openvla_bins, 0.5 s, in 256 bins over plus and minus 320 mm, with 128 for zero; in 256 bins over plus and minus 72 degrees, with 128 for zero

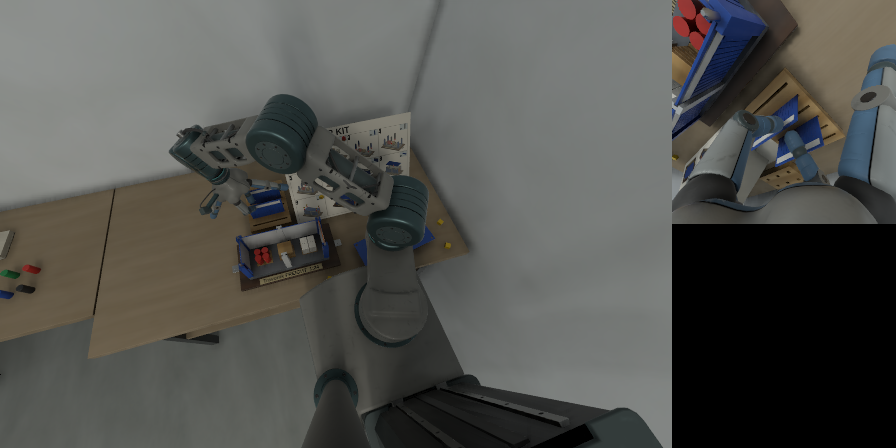R -271 -65 804, 21 38 90, -29 -85 43, 9, tips 0 -14 157, 124 0 138, 0 14 157, -124 0 138. Base. Head -17 62. Camera 786, 0 -47 -88

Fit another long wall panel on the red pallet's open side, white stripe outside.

129 130 133 128 128 128 15 128 128 128 128 128 128 128 128 128 128 128 128 128 128 128 128 128
